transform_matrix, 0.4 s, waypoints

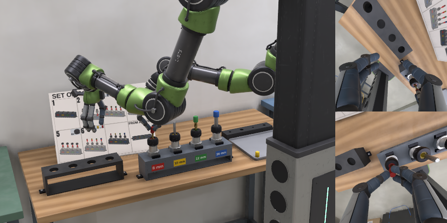R 509 170 1020, 0 0 -100, -40 -92 -1, 2, tips 0 -11 145, 12 8 146, -12 10 146. L 561 368 1057, 0 0 -100, 59 -80 1, 51, tips 0 35 146, 12 -33 146, -12 -33 147. Base. Camera -957 954 1690, 81 -47 -35, -51 -86 -3
right matrix: 0.918 -0.397 0.004 0.509 -0.397 -0.918 0.004 0.170 0.002 -0.005 -1.000 1.020; gripper: 0.002; thumb: 0.000 -0.011 0.145; index: 0.012 0.008 0.146; middle: -0.012 0.010 0.146
left matrix: 0.805 0.593 0.005 0.561 0.593 -0.805 -0.004 0.368 0.001 0.006 -1.000 1.057; gripper: 0.051; thumb: 0.000 0.035 0.146; index: 0.012 -0.033 0.146; middle: -0.012 -0.033 0.147
base: 0.000 0.000 0.000

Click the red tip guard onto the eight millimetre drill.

right matrix: 0.918 -0.397 0.004 0.509 -0.397 -0.918 0.005 0.169 0.002 -0.006 -1.000 1.011; gripper: 0.000; thumb: 0.000 0.000 0.140; index: 0.012 0.000 0.142; middle: -0.012 0.001 0.143
left matrix: 0.805 0.593 0.004 0.561 0.593 -0.805 -0.004 0.368 0.001 0.006 -1.000 1.057; gripper: 0.052; index: 0.012 -0.034 0.146; middle: -0.012 -0.034 0.147
